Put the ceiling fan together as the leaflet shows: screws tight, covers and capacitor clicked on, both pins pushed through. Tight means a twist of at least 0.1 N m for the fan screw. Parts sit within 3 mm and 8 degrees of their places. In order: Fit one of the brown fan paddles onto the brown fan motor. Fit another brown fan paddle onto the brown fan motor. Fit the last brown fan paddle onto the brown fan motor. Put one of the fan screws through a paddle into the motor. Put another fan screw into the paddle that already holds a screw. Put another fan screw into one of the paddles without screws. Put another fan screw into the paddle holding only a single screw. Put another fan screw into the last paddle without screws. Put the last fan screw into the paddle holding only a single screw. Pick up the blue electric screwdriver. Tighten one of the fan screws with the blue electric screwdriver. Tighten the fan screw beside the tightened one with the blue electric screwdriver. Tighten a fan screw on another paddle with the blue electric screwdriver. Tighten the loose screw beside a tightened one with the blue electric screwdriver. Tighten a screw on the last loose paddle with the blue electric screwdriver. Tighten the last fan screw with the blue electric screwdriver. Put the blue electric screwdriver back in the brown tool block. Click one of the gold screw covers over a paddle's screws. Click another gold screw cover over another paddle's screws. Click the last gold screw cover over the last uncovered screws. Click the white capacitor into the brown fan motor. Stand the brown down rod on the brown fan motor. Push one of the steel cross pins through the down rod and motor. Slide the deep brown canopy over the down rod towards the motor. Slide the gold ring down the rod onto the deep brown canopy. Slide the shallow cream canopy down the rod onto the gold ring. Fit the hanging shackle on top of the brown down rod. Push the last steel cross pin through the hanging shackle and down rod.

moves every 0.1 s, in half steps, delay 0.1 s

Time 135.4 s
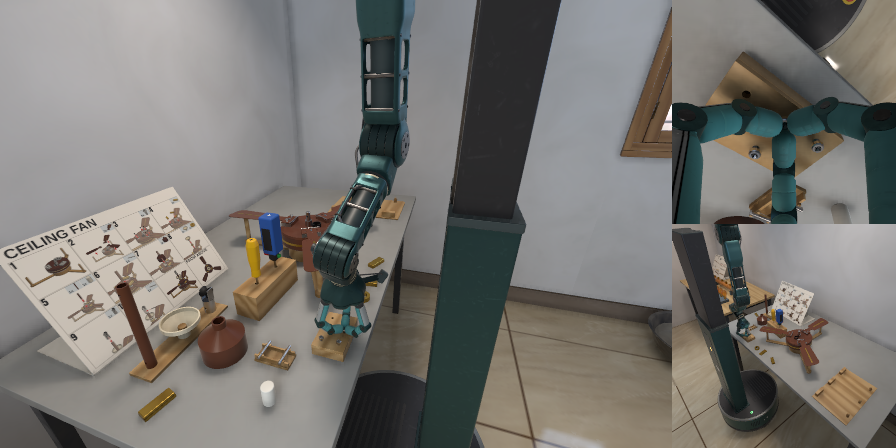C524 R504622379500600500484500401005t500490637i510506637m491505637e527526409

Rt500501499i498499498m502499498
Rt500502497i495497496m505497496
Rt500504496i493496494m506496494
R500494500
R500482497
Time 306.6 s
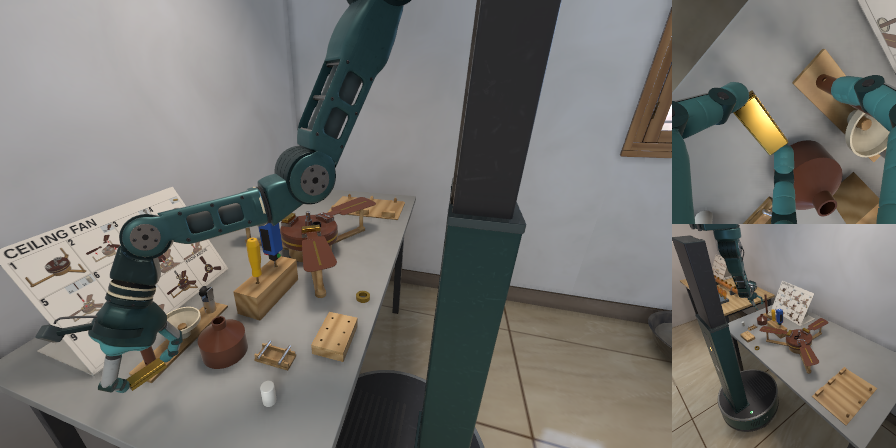C524 R414605345472594519508483598070t500460653i543525652m464521654e488534382

hold
hold
R499478498
R499454498498502501500
R500424503497504502500
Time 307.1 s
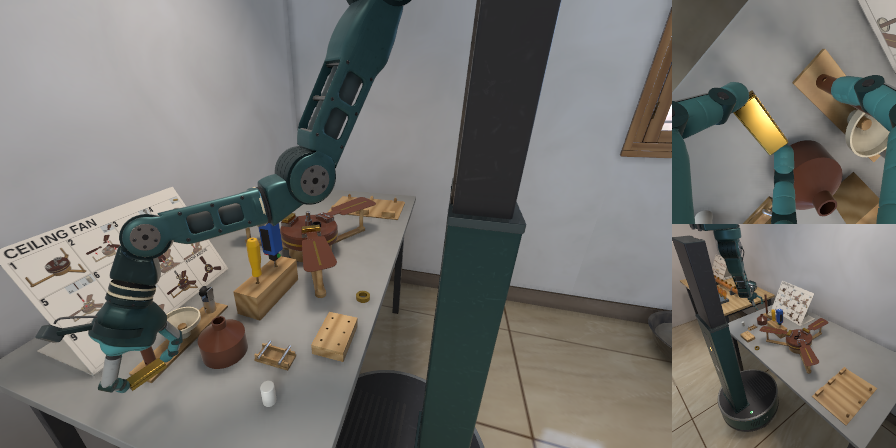C524 R413602345471594519508483598070t500460653i543525652m464521654e489534383

R504406512497506502500
R508398521495512504500
R514400532492518506500
R527410550489526508500
R537424567487530510500
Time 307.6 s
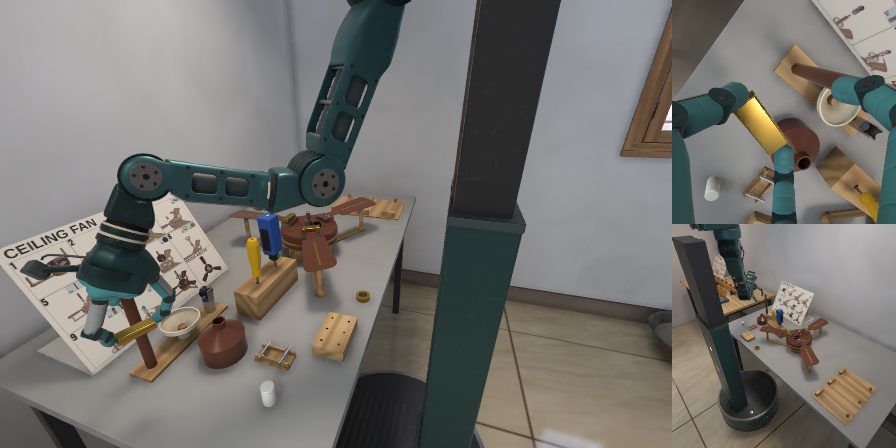C524 R415578350469594516519489598070t500460653i543525652m464521654e496538388

R548442581487532510500
R551458589489532506500
R552472593492532503500
R550478595494532502500
R552482596496532501500
